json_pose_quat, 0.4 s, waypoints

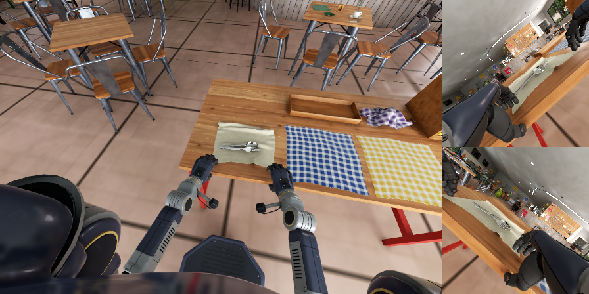R 437 -132 16, 45 9 -89, 87 18 46, 51, tips 15 14 124, 21 80 125, 4 80 126, -13 81 122, -28 83 110. L 432 120 13, 51 -11 -85, -83 18 -52, 44, tips 15 -17 125, 21 -77 126, 4 -77 125, -12 -77 121, -27 -79 109. Base. Head 12 54. Camera 102 15 660, 57 12 -81, 20 -98 0
{"right": {"position": [0.437, -0.132, 0.016], "rotation": [0.151, 0.612, 0.755, 0.184], "gripper": 0.051, "thumb": [0.015, 0.014, 0.124], "index": [0.021, 0.080, 0.125], "middle": [0.004, 0.080, 0.126], "ring": [-0.013, 0.081, 0.122], "little": [-0.028, 0.083, 0.110]}, "left": {"position": [0.432, 0.120, 0.013], "rotation": [0.170, -0.606, 0.748, -0.211], "gripper": 0.044, "thumb": [0.015, -0.017, 0.125], "index": [0.021, -0.077, 0.126], "middle": [0.004, -0.077, 0.125], "ring": [-0.012, -0.077, 0.121], "little": [-0.027, -0.079, 0.109]}, "base": [0.000, 0.000, 0.000], "head": [0.201, 0.949]}

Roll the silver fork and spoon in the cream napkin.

{"right": {"position": [0.456, -0.137, 0.018], "rotation": [0.082, 0.624, 0.770, 0.100], "gripper": 0.067, "thumb": [0.015, 0.007, 0.124], "index": [0.021, 0.086, 0.125], "middle": [0.004, 0.086, 0.126], "ring": [-0.013, 0.087, 0.122], "little": [-0.027, 0.089, 0.110]}, "left": {"position": [0.442, 0.122, 0.014], "rotation": [0.126, -0.617, 0.761, -0.157], "gripper": 0.058, "thumb": [0.015, -0.011, 0.125], "index": [0.021, -0.083, 0.126], "middle": [0.004, -0.083, 0.125], "ring": [-0.012, -0.083, 0.122], "little": [-0.027, -0.085, 0.109]}, "head": [0.199, 0.949]}
